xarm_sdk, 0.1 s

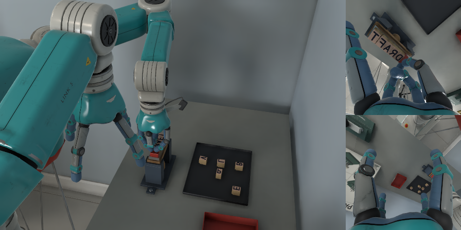R 349 66 323, 0 0 -100, 0 100 0, 126, tips 0 -73 123, 72 0 123, 0 72 123, -72 0 123. L 311 304 122, 0 0 -100, 98 21 0, 0, tips 0 5 122, 99 0 106, 0 -7 123, 17 0 87. Camera 644 -274 704, -35 73 -58, 90 44 0
right.set_servo_cartesian([348.6, 66.1, 323.4, -180.0, -0.1, -180.0])
right.set_gripper_position(850)
right.move_thumb(0.0, -72.5, 123.2)
right.move_index(72.4, 0.0, 123.3)
right.move_middle(0.0, 72.4, 123.3)
right.move_ring(-72.4, 0.0, 123.3)
left.set_servo_cartesian([311.4, 303.8, 121.5, 179.8, 0.2, 102.3])
left.set_gripper_position(0)
left.move_thumb(0.0, 5.0, 121.5)
left.move_index(98.5, 0.0, 106.4)
left.move_middle(0.0, -7.1, 123.5)
left.move_ring(16.7, 0.0, 86.9)

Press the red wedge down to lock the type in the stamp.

right.set_servo_cartesian([348.7, 66.1, 323.3, -180.0, -0.1, -180.0])
left.set_servo_cartesian([310.1, 304.1, 116.7, 179.8, 0.2, 102.3])
left.move_thumb(0.0, 4.0, 120.6)
left.move_index(97.8, 0.0, 105.7)
left.move_middle(0.0, -6.9, 123.4)
left.move_ring(16.6, 0.0, 86.9)
